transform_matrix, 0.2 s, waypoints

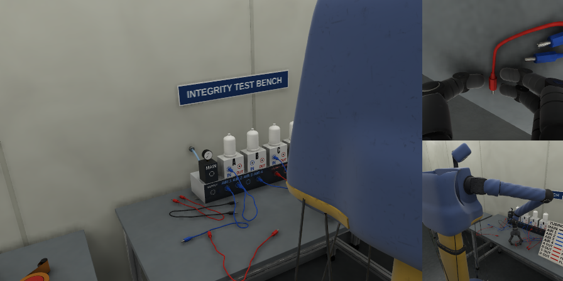R 419 -394 7, -22 -18 -96, 62 -78 0, 24, tips 0 -24 159, 15 21 159, -15 23 160. Base. Camera -361 719 799, 79 -52 -32, -57 -82 -6
matrix: 0.752 0.620 -0.224 0.419 0.593 -0.785 -0.181 -0.394 -0.288 0.003 -0.958 0.007; gripper: 0.024; thumb: 0.000 -0.024 0.159; index: 0.015 0.021 0.159; middle: -0.015 0.023 0.160
base: 0.000 0.000 0.000

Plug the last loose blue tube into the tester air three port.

matrix: 0.768 0.621 -0.160 0.418 0.608 -0.784 -0.126 -0.395 -0.203 -0.001 -0.979 0.006; gripper: 0.026; thumb: 0.000 -0.023 0.160; index: 0.015 0.028 0.164; middle: -0.015 0.022 0.160
base: 0.000 0.000 -0.001
